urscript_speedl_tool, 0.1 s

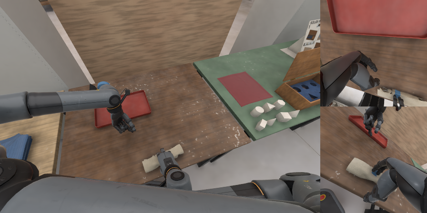R 16 650 121, 0 100 0, -26 0 96, 73, tips 16 2 124, 28 91 125, 6 92 125, -13 40 66. L -147 600 279, 67 53 -52, 59 -80 -5, 10, tips 17 -28 124, 25 -64 125, 6 -44 75, -13 -40 66. Base. Head 6 54. Camera 683, 0 81 58, 100 0 0

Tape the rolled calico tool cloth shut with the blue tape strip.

speedl(in_tool([-0.011, 0.023, -0.001, 0.00, 0.00, 0.00]), a=5) # right
rq_move(61) # right
set_thumb([0.000, 0.000, 0.000]) # right
set_index([0.000, 0.000, 0.000]) # right
set_middle([0.000, 0.000, 0.000]) # right
set_ring([0.000, 0.000, 0.000]) # right
speedl(in_tool([0.000, 0.000, 0.000, 0.00, 0.00, 0.00]), a=5) # left
rq_move(228) # left
set_thumb([0.000, 0.000, 0.000]) # left
set_index([0.000, 0.000, 0.000]) # left
set_middle([0.000, 0.000, 0.000]) # left
set_ring([0.000, 0.000, 0.000]) # left
set_base([0.000, 0.000, 0.00])
set_head([0.00, 0.00])
